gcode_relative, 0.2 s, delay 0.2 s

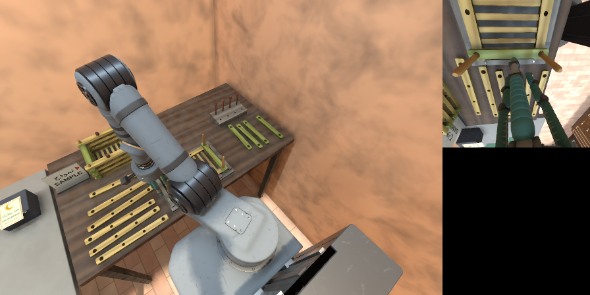R 455 113 75, 0 0 -100, -74 -68 0, 47. Base. Camera 2 126 860, 48 -35 -81, -59 -80 0

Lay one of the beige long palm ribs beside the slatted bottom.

G91 G1 X-12.1 Y19.3 Z-1.1 A0.4 B0.0 C8.4 S46.9
